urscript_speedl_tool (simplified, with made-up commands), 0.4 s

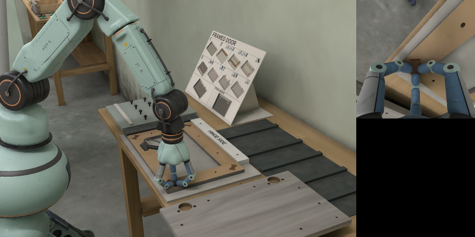R -46 696 1071, 0 100 1, 79 0 61, 11, tips 0 -16 132, 12 7 132, -11 6 132. Base. Camera 699, -2 41 91, 100 5 0

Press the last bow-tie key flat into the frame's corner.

speedl(in_tool([0.000, 0.000, 0.000, 0.00, 0.00, 0.00]), a=5)
rq_move(255)
set_thumb([0.000, 0.000, 0.000])
set_index([0.000, -0.001, 0.003])
set_middle([-0.004, 0.001, 0.002])
set_base([0.000, 0.000, 0.000])
